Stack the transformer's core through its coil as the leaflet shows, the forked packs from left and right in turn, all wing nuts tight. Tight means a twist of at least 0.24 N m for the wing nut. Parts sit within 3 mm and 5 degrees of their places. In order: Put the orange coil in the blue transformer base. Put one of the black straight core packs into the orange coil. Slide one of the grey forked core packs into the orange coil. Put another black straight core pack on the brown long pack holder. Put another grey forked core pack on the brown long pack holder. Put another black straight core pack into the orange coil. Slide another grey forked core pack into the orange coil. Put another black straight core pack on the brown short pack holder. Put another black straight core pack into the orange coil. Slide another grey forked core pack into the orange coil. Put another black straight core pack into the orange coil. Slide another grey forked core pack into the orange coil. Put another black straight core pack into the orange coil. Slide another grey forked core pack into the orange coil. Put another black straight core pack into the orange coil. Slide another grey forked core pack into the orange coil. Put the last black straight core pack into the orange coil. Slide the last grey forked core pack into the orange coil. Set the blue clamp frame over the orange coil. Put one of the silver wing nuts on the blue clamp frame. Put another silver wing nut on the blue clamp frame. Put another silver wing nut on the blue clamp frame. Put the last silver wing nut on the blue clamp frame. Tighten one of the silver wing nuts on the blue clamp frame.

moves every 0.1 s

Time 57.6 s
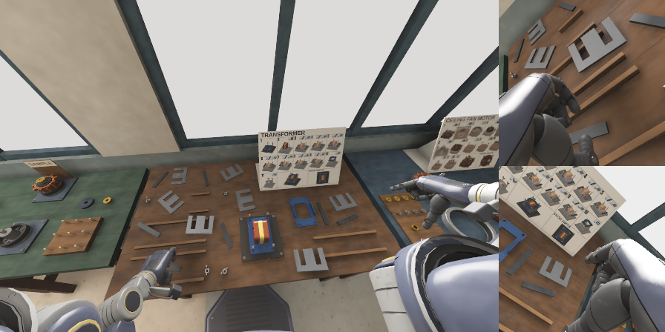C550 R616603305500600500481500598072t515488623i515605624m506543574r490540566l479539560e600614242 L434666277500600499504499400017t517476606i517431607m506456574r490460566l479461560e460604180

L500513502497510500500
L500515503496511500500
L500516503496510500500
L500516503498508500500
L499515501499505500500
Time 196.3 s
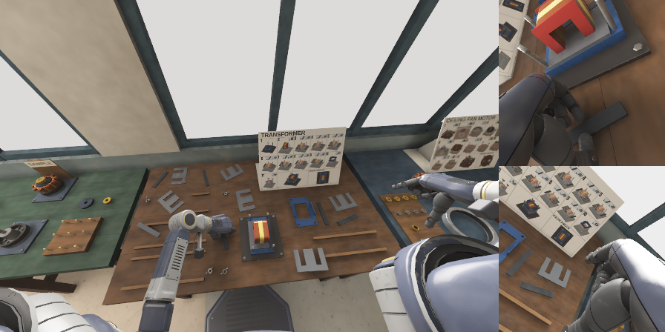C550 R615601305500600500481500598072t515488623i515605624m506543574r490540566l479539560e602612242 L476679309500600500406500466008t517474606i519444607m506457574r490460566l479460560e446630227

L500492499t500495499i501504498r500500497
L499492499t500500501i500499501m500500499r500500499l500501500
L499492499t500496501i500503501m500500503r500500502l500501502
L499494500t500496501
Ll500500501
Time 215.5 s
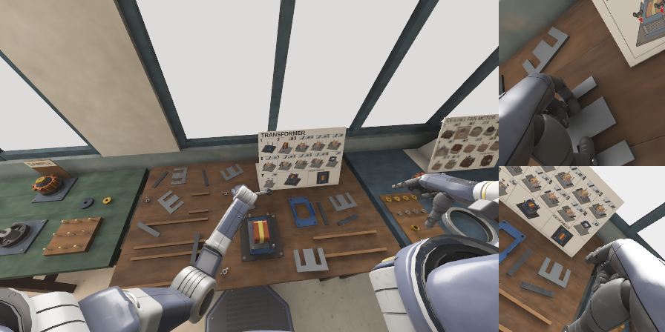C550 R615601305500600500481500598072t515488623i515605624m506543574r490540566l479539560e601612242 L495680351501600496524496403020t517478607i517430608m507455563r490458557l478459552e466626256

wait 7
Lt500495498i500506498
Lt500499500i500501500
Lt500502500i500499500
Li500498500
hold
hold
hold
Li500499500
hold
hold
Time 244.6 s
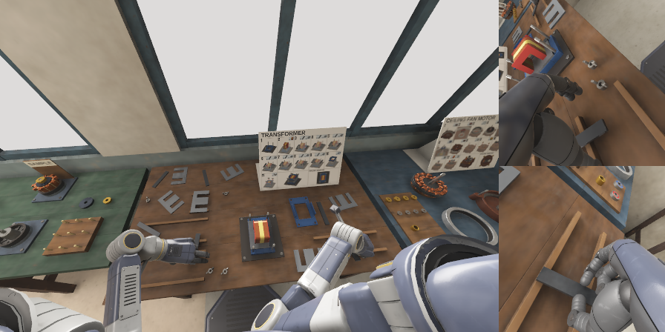C550 R601673296501600500599499511005t518532607i518559608m506545562r490543556l478542551e517621238 L448667284500599512400500498096t515512623i523394624m506394625r490460566l479461560e445626211

hold
hold
R500504499
R500505500
Rt500507496i501494497
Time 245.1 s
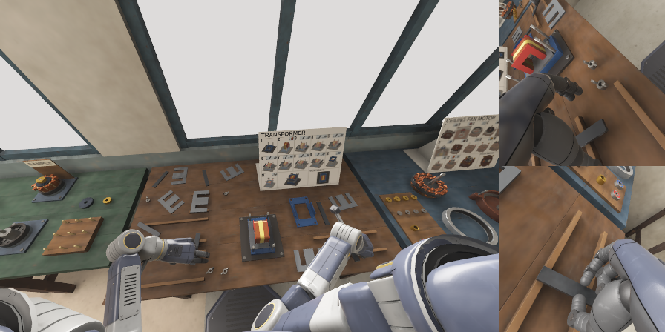C550 R601673296501600500599499511005t518532607i518559607m506545562r490543556l478542551e517621238 L448667284500599512400500498096t515512623i523394624m506394625r490460566l479461560e445626211

R501503499
hold
Ri501496499
Rt500502500i500497500
Rt500499503i500500503m500498512r500497510l501497509
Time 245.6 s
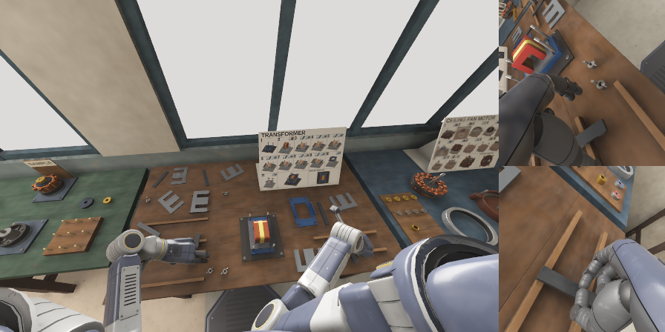C550 R601673296501600500599499511000t518539603i519553605m506545562r490543556l478542551e518621238 L448667284500599512400500498096t515512623i523394624m506394625r490460566l479461560e445626211

Rt500501503i500498503
Rt500502502
R500504499t500504501i500498500m500501503
R500501499t499500500 L500501499
Rt500503498i500496497m500500499r500500499l500500499
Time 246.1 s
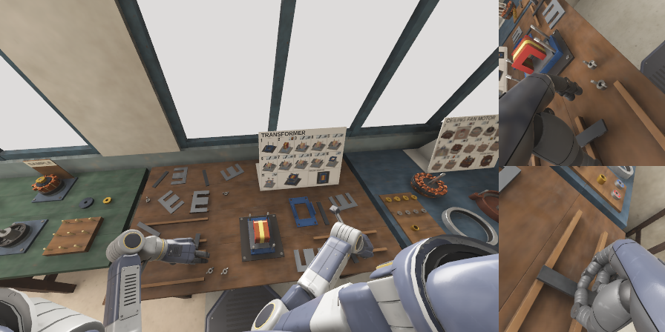C550 R601673296501600500599499511000t518540607i519552609m506543574r490540566l479539560e518621238 L448666284500599512400500499096t515512623i523394624m506394625r490460566l479461560e445626211

Rt500505496i501494496m500500497r500500497l500500498
Rt501507496i501493496m500500497l501500497
Rt501506497m500500497r500500497
Ri501495497m500500498l501500498
Rt500500499i500501499m500500499r500500499l500501500
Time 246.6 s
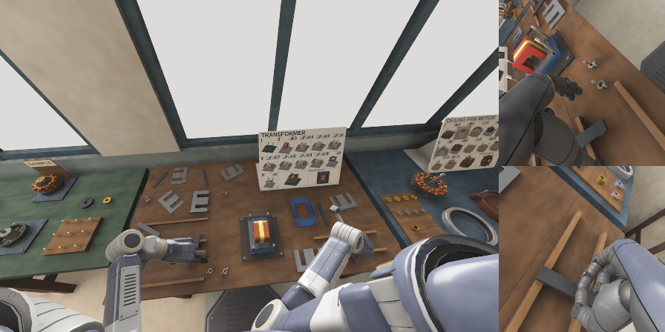C550 R601673296501600500599499511000t517540606i519550607m507543570r490540562l479539556e518621238 L448666284500599512400500498096t515512623i523394624m506394625r490460566l479461560e445626211

Rt500491500i499512500m500500502r500500502l500500502
Rt500486501i498518500m500499503l500500503
Rt500487502i498516501m500499503r500500502l500500502
Rt500491502m500500502r500500502l500500502
Rt499496499m500501502l500500501
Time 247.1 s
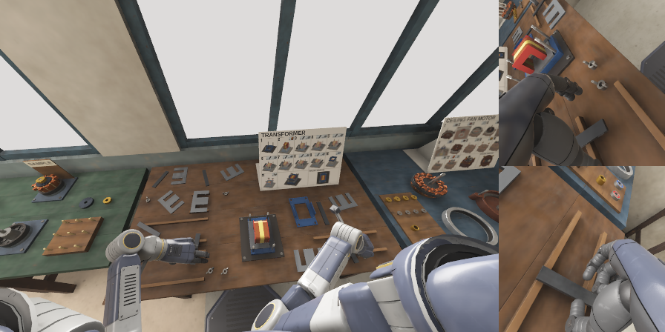C550 R601673296501600500599499511016t517525608i517569608m507543573r490540565l479539559e518621238 L448666284500599512400500498096t515512623i523394624m506394625r490460566l479461560e445626211

Rt500498499
hold
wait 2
Re508503492
Re515505485
Re517505484
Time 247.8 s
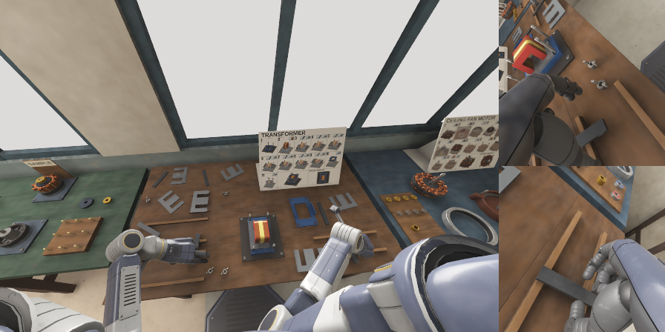C550 R601673296501600500599499511017t517524606i517569608m507544575r490540566l479539560e521622235 L448667284500599512400500498096t515512623i523394624m506394625r490460566l479461560e445626211

Re516504486
Re516504487
Re516503488
Re515503489
Re515502490
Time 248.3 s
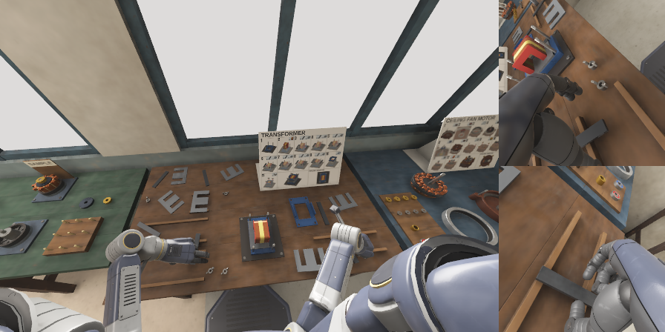C550 R601673296501600500599499511017t517524606i517569608m507544575r490540566l479539560e529624228 L448666284500599512400500498096t515512623i523394624m506394625r490460566l479461560e445626211

Re515502491
Re514502491
Re514501492
Re514501492
Re514501493
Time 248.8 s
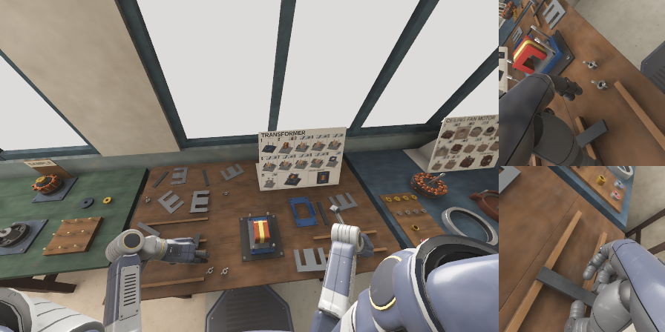C550 R601673296501600500599499511017t517524606i517569608m507544575r490540566l479539560e537625223 L448666284500599512400500498096t515512623i523394624m506394625r490460566l479461560e445626211

Re514500493
R500499499500493500500
R501496498500486500500
R501495497500482501500
R500495497500481501500
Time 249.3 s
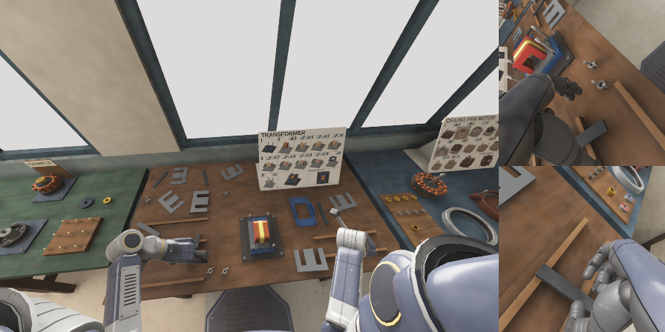C550 R601671295500600500596500528017t517524606i517569608m507544575r490540566l479539560e539623218 L448666284500599512400500498096t515512623i523394624m506394625r490460566l479461560e445626211

R500496497500481500500
R500498497500481500500e504494485
R501499496500481500500e508493484
R501500496501481500500
R501501497501481500500
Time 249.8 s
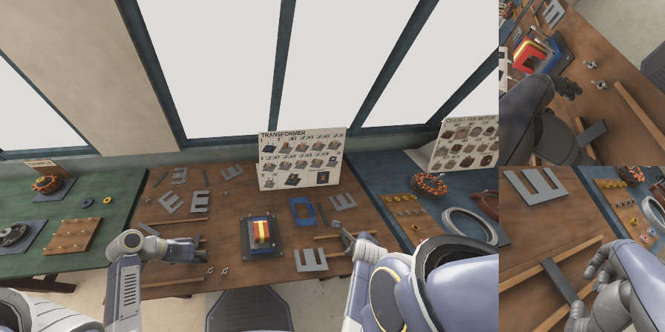C550 R602668294500600500579500561017t517524606i517569608m507544575r490540566l479539560e541620210 L448666284500599512400500498096t515512623i523394624m506394625r490460566l479461560e445626211

R501502497500481500500
R501502497500481500500
R501502497500481500500
R501501497500481500500
R500502496500481500500
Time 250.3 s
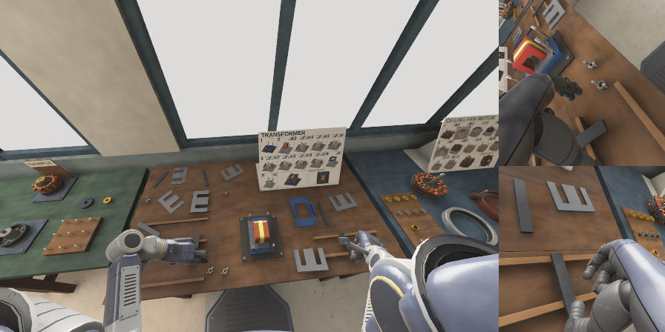C550 R602667293500600500552500585017t517524606i517569608m507544575r490540566l479539560e548617205 L448666284500599512400500498096t515512623i523394624m506394625r490460566l479461560e445626211

R500502497500481500500
R501501497500482500500
R501501497500482500500
R501502497500481500500
R501502497500481500500
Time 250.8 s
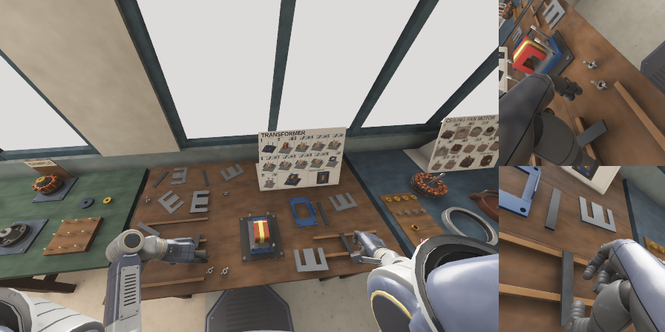C550 R603667291500600499519501598017t517524606i517569608m507544575r490540566l479539560e559614200 L448666284500599512400500498096t515512623i523394624m506394625r490460566l479461560e445626211

R501502497501481500500
R500502496501481500500
R500502496500481500500
R500503497500481500500
R500503497501482500500
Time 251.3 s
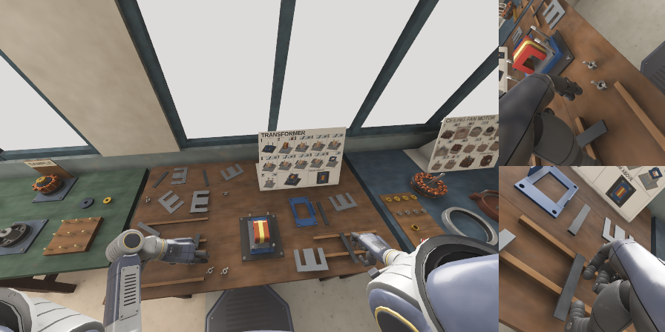C550 R603666290500600500482500598017t517524606i517569608m507544575r490540566l479539560e571610199 L447666284500599512400500498096t515512623i523394624m506394625r490460566l479461560e445626211

R500503497501482499500
R500503497502481499500
R500503497502481499500
R501503497501481499500
R501503497501481499500
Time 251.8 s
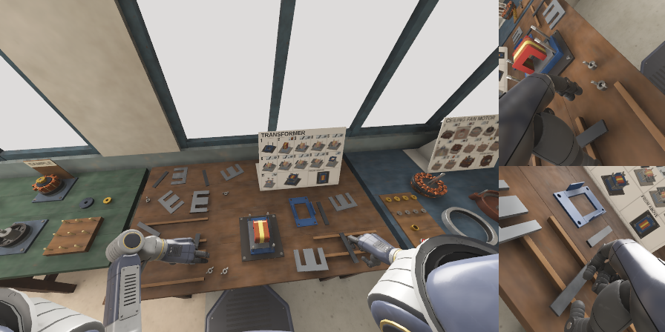C550 R603666289502600503449498586017t517524606i517569608m507544575r490540566l479539560e581607201 L447666284500599512400500498096t515512623i523394624m506394625r490460566l479461560e445626211

R500502497501482499500
R499502497501482499500
R500503497501481499500
R500503497501481499500
R500503497501482499500
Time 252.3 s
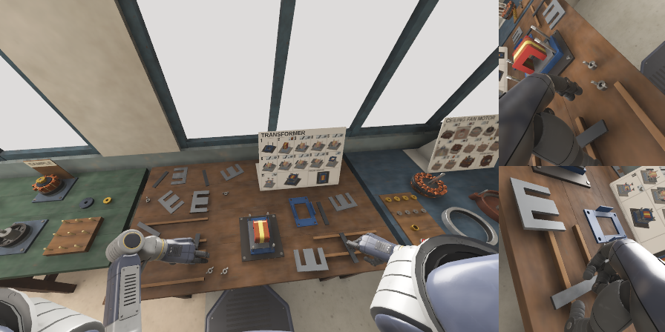C550 R603666287502600506422498562017t517524606i517569608m507544575r490540566l479539560e590605204 L447666284500599512400500498096t515512623i523394624m506394625r490460566l479461560e445626211

R500503497501482499500
R500503497501481499500e518492508
R500503496501481499500e518492509
R500503496501481499500e516493510
R500502497502481499500
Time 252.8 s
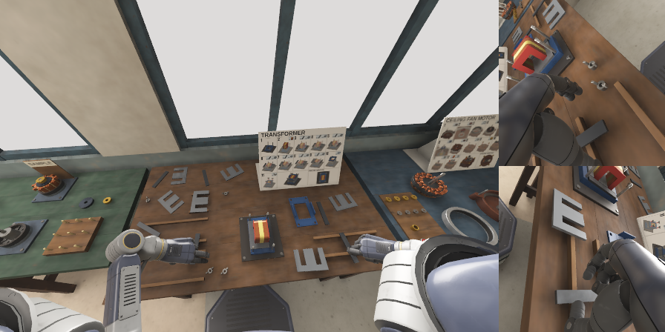C550 R603666286501600509405498530017t517524606i517569608m507544575r490540566l479539560e599601209 L447666284500599512400500499096t515512623i523394624m506394625r490460566l479461560e445626211

R499502497502481499500
R500503497501482499500
R500503497501482499500e510498512
R500503497501481499500e505504512
R500503497501482499500e505503512
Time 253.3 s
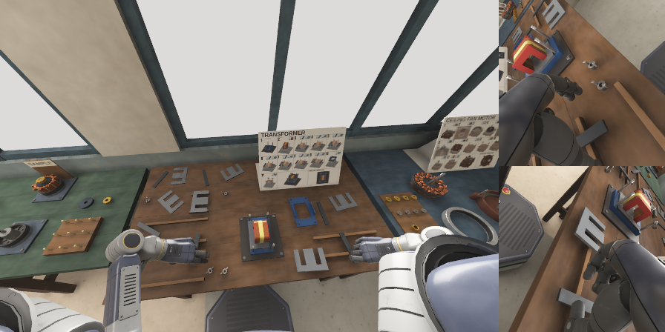C550 R604666284499599512400500495017t517524606i517569608m507544575r490540566l479539560e604600215 L447666284500599512400500499096t515512623i523394624m506394625r490460566l479461560e445626211

R499503498500488499500e505499508
R499502499500495500500
hold
hold
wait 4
Rt500500501i500501501
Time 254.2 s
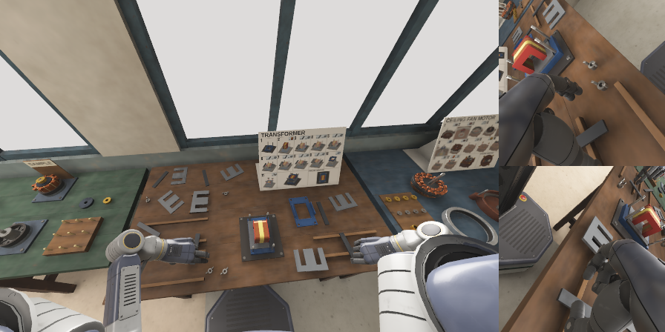C550 R603667284498599512401500484017t517524606i517569608m507544575r490540566l479539560e606600217 L447666284500599512400500498096t515512623i523394624m506394625r490460566l479461560e445626211

Rt500496507i500506509m499500508
Rt501485515i501519516m498508527
Rt501474516i503530514m499534545
Rt498471509i504528506m500557540
Rt498479503i506516501m501547523
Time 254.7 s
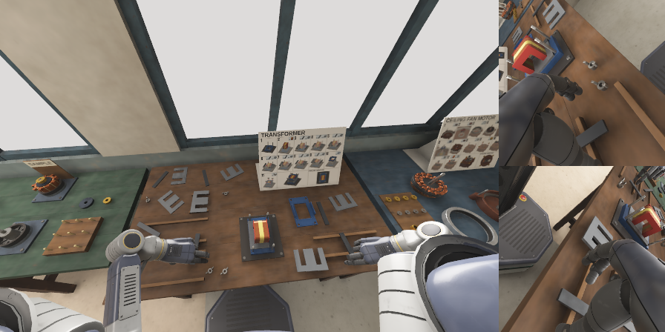C550 R603667284498599512401500484084t517495624i520603624m505585624r490540566l479539560e606600217 L447666284500599512400500498096t515512623i523394624m506394625r490460566l479461560e445626211

Rm502529504
Rt499495499i503501500m501513500
hold
hold
Rt500503501i500499501m500500499
